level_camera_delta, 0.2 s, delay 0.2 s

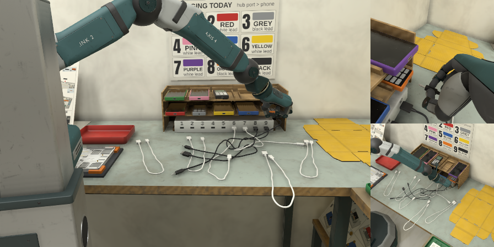R 304 292 1009, 6 88 46, 99 0 -12, 0, tips 18 36 106, 19 55 108, 7 45 63. Base. Camera 1178, -1 29 96, 100 3 0

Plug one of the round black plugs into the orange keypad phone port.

R501501505500500500500t503520487i504481486m500500500 B500500500
